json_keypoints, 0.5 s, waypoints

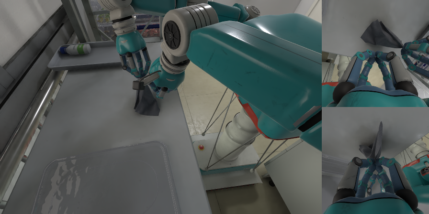R 547 17 1029, -17 27 -95, -96 17 23, 3, tips 0 -9 121, 8 0 120, 0 7 120, -4 0 119. L 495 90 1026, 21 -35 -91, 95 -15 28, 4, tips 0 9 124, 9 0 123, 0 -9 124, -9 0 124. Camera 523 410 1328, -6 -64 -77, -99 12 -2
{"right": {"points": [568.3, -15.5, 1143.0, 558.3, 15.3, 1026.9, 536.6, 19.1, 1032.0], "thumb": [0.0, -9.4, 120.8], "index": [7.5, 0.0, 120.4], "middle": [0.0, 6.6, 119.7], "ring": [-4.2, 0.0, 118.5]}, "left": {"points": [469.1, 132.7, 1135.8, 506.2, 88.5, 1029.8, 483.0, 92.3, 1023.0], "thumb": [0.0, 8.8, 123.7], "index": [8.9, 0.0, 123.3], "middle": [0.0, -9.1, 123.6], "ring": [-8.8, 0.0, 123.6]}}

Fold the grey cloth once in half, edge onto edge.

{"right": {"points": [563.8, -22.1, 1164.1, 553.0, 9.1, 1048.3, 533.9, 12.9, 1052.8], "thumb": [0.0, 1.0, 114.7], "index": [-8.4, 0.0, 110.0], "middle": [0.0, -8.3, 110.4], "ring": [7.6, 0.0, 111.1]}, "left": {"points": [469.1, 132.6, 1135.8, 523.4, 85.8, 1034.9, 465.7, 95.0, 1017.9], "thumb": [0.0, 29.1, 123.2], "index": [30.3, 0.0, 123.2], "middle": [0.0, -30.5, 123.5], "ring": [-30.7, 0.0, 123.5]}}
